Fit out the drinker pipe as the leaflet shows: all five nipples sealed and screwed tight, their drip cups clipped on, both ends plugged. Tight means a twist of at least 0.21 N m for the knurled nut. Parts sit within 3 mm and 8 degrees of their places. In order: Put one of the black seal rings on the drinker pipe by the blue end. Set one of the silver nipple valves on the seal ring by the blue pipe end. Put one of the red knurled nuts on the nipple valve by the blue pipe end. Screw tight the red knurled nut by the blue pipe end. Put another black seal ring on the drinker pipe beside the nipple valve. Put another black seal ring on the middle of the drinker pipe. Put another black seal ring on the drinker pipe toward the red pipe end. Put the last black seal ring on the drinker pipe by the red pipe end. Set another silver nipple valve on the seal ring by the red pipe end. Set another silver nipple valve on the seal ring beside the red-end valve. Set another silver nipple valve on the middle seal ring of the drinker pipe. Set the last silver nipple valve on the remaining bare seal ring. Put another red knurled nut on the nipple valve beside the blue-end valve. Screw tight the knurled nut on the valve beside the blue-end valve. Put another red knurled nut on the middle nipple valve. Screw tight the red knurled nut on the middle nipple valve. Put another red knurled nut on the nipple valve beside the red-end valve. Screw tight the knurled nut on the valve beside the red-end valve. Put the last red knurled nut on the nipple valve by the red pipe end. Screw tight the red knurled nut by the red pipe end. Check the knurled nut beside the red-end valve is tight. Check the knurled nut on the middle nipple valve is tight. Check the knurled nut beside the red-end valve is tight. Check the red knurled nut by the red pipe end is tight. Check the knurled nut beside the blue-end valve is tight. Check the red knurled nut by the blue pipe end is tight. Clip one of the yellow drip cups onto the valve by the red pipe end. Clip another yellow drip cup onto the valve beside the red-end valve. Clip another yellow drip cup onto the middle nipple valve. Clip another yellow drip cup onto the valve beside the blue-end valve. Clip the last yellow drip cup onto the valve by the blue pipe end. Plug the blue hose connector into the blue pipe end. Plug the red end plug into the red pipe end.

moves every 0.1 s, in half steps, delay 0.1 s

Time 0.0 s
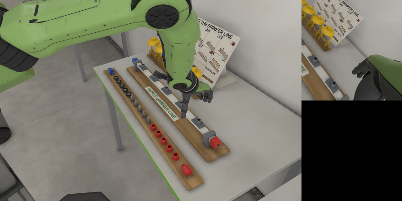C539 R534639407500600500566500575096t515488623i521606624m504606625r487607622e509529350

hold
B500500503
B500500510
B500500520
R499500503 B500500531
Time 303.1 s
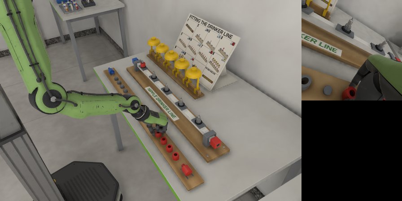C539 R501690425500600500598500520011t515528624i515564625m507544566r490541557e423605385

R500454500500504500500
R497440509500504500500m500501498r500502499
R496434522500504500500
R493436544500498500500
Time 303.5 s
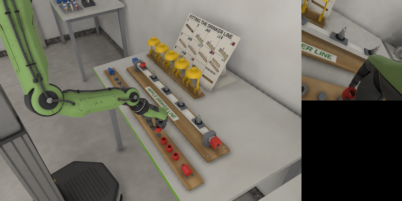C539 R501680425500600500598500517011t515528624i515564625m507544563r490542556e422604380

R488444564500492500500
R487450579500486500500
R487452586498482501500
R487456588500482500500
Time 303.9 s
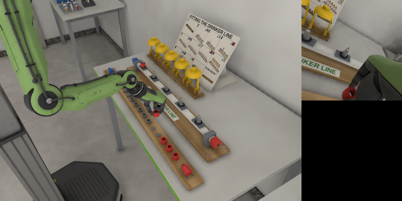C539 R499668437500600500598500522012t515528624i515564625m507545562r490543556e421605383

R487458588500480500500
R487464588500480500500
R490468589500478500500
R490476591500478500500
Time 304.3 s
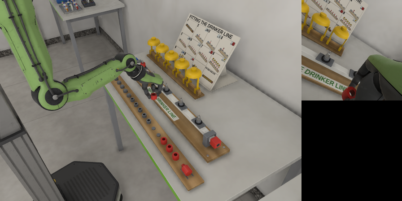C539 R497659454500600500594500535012t515528624i515564625m507545562r490543556e421609395

R495482592500476500500
R497492591501476502500
R499498592500476500500
R499500592500476500500
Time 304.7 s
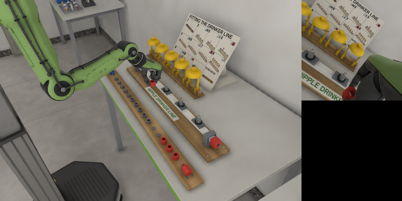C539 R496656472500600499586501550012t515528624i515564625m507545562r490543556e421611411

R500500594502478499500
R500500596502478499500
R500498596500478500500
R501496592500480500500
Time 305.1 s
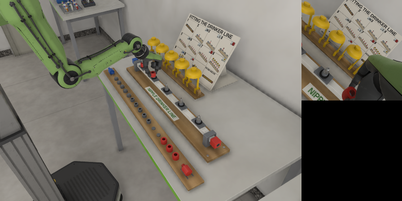C539 R497656491500600500577500564012t515528624i515564625m507545562r490543556e424610427

R502498581500482500500
R501506565500486500500
R498514549500490500500
R498520526
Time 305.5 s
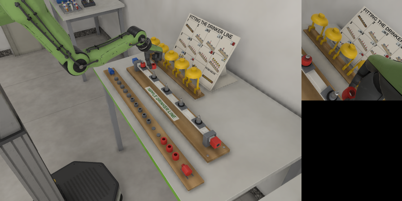C539 R497656508500600499568501574012t515528624i515564625m507545562r490543556e429606440

R497522511t503515496
R496516501
hold
hold
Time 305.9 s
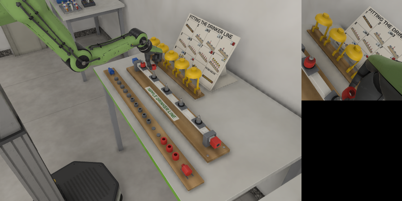C539 R497660511499600500566501575012t516528624i515564625m507545562r490543556e430605443

hold
R501508502
R501516502
R501520502
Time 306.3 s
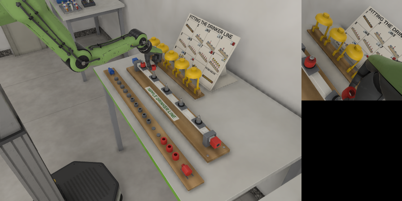C539 R497661512499600500566501575012t516528624i515564625m507545562r490543556e430605443

R500520500
R500520500
R500520500
R500520500t500515496
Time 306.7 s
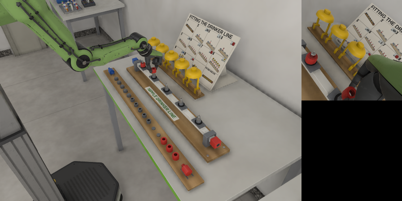C539 R497665512499600500566501575012t516528624i515564625m507545562r490543556e430604443

R500516500
R500510500
hold
hold
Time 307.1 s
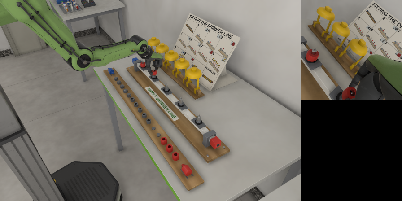C539 R497668512499600499566501575012t515528624i515564626m507545562r490543556e431604443

hold
R498504501
R496508501
R496510501
R498508501
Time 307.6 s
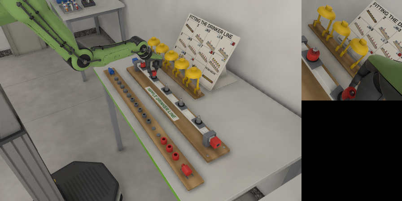C539 R496669512499600500566501575012t515528624i515564626m507545562r490543556e431604443

R500508500
R500508500
R500508500
R500508500502502499500
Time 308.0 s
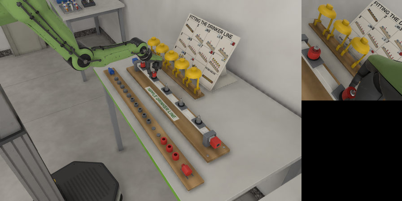C539 R496671512499600500566501575011t515528624i515564626m507545562r490543556e431604444

hold
R497504499500500500500t503515496
hold
hold
